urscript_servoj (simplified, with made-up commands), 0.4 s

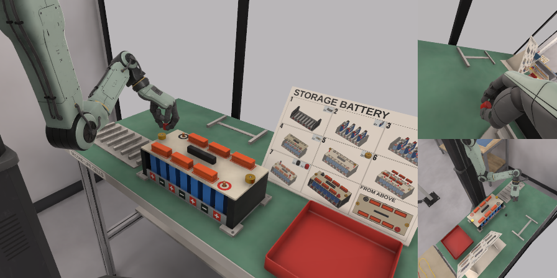R joints -26 0 111 -39 -106 77, 484 58 922, 0 0 -100, 44 -90 0, 10, tips 21 44 147, 31 72 149, 7 72 148, -13 49 70. Torso joints 758. Base. Camera -206 -645 1414, 71 51 -49, 59 -81 2
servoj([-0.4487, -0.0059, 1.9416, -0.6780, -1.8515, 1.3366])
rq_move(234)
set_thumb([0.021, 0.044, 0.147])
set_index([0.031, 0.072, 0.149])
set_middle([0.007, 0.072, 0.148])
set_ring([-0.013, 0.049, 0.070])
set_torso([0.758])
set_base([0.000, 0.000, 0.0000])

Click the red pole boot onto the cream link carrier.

servoj([-0.4466, 0.0016, 1.9594, -0.6831, -1.8715, 1.3174])
rq_move(255)
set_thumb([0.022, 0.068, 0.137])
set_index([0.029, 0.059, 0.144])
set_middle([0.007, 0.059, 0.143])
set_ring([-0.013, 0.052, 0.068])
set_base([0.000, 0.000, 0.0001])
